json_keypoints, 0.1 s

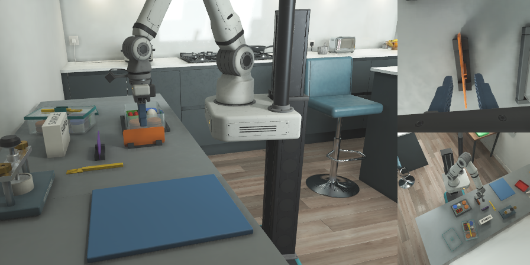R 397 233 84, 0 0 -100, 18 -98 0, 32. Base. Camera 291 1267 383, -7 -95 -32, -100 7 -2
{"arm": {"points": [397.6, 233.7, 204.4, 392.5, 258.7, 84.4, 401.7, 207.7, 84.5]}, "base": [0.0, 0.0, 0.000]}

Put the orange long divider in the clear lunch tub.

{"arm": {"points": [397.4, 233.4, 204.8, 392.3, 258.5, 84.7, 401.6, 207.5, 84.8]}, "base": [0.1, 0.0, 0.000]}
